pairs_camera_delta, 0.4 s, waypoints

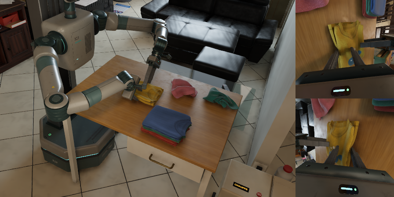R -57 -23 1536, 21 26 94, -37 91 -17, 49. L -7 -89 1626, -33 94 0, -28 -9 -96, 49. Base. Camera 1728, 7 -78 -62

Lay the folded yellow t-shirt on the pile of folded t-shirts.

R: position x=-4 y=+10 z=+0 rotation rx=-11.3 ry=-3.9 rz=+3.5 grip=+1 | L: position x=+4 y=+3 z=+10 rotation rx=+11.8 ry=+4.1 rz=-4.0 grip=+1 | base forward=+0 left=+0 turn_left=+0.0
